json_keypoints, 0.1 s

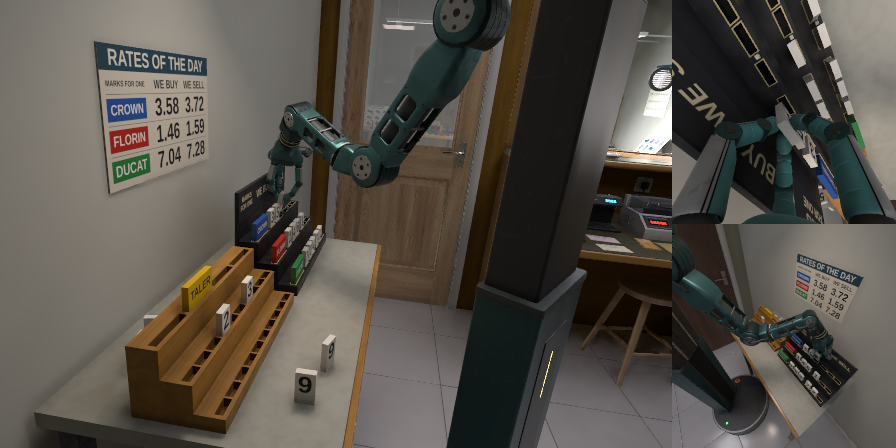R 593 -9 191, 9 6 -99, -91 42 -5, 12, tips 0 -13 151, 15 9 153, -11 6 150. Base. Camera -324 753 503, 64 -70 -31, -72 -69 7
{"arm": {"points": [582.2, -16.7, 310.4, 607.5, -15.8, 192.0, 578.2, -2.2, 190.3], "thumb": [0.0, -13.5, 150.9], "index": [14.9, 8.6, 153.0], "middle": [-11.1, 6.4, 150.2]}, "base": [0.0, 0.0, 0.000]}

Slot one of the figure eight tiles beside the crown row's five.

{"arm": {"points": [584.9, -15.5, 307.7, 601.9, -14.7, 188.4, 583.4, -5.9, 187.6], "thumb": [0.0, -9.5, 148.6], "index": [0.9, 0.6, 146.0], "middle": [-4.7, 2.3, 146.3]}, "base": [0.0, -0.1, 0.000]}
